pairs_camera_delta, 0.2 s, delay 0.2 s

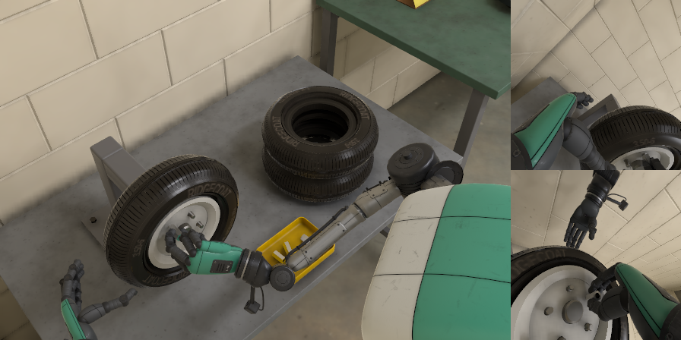R -154 132 1115, -64 -55 54, -72 19 -67, 9, tips 15 34 124, 24 57 125, 6 60 125, -10 43 56, -22 42 51. L -294 210 1087, 48 -65 58, 87 33 -36, 96, tips 15 21 118, 21 -115 119, 4 -115 120, -13 -116 117, -28 -113 96. Base. Camera 1208, -4 -67 -74

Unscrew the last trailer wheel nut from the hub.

R: position x=+1 y=+1 z=-2 rotation rx=+9.7 ry=+7.7 rz=-8.6 grip=+3 thumb thumb_x=+0 thumb_y=-2 thumb_z=+0 index index_x=+0 index_y=+2 index_z=+0 middle middle_x=+0 middle_y=+2 middle_z=+0 ring ring_x=+0 ring_y=+0 ring_z=+0 little little_x=+1 little_y=-1 little_z=+1 | L: position x=+0 y=+0 z=+0 thumb thumb_x=+0 thumb_y=-1 thumb_z=+0 index index_x=+0 index_y=+0 index_z=+0 middle middle_x=+0 middle_y=+1 middle_z=+0 ring ring_x=+0 ring_y=+0 ring_z=+0 little little_x=+0 little_y=+1 little_z=+0 | base forward=+0 left=+0 turn_left=+0.0
